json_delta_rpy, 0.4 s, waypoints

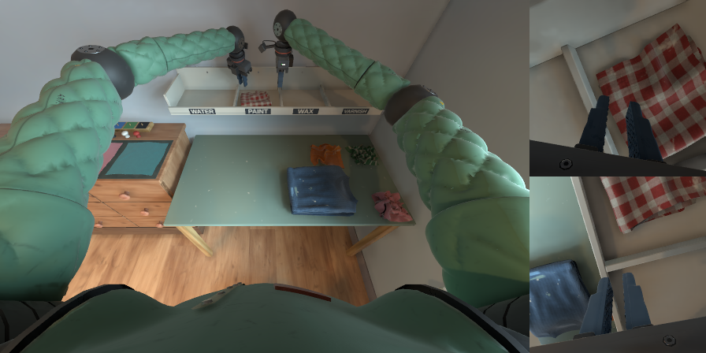R 980 -69 1237, 10 2 -100, 100 0 10, 13. L 1093 114 1187, 29 -7 -95, -56 -82 -12, 20. Base. Head 0 52. Camera 147 0 1620, 61 0 -79, 0 -100 0

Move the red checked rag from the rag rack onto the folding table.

{"right": {"position": {"x": 28.8, "y": 31.7, "z": -10.8}, "rotation": {"roll": 0.8, "pitch": 1.6, "yaw": 0.1}, "grip": 0.09}, "left": {"position": {"x": -19.6, "y": 0.3, "z": -2.2}, "rotation": {"roll": 2.0, "pitch": 4.4, "yaw": -18.7}, "grip": 0.15}}
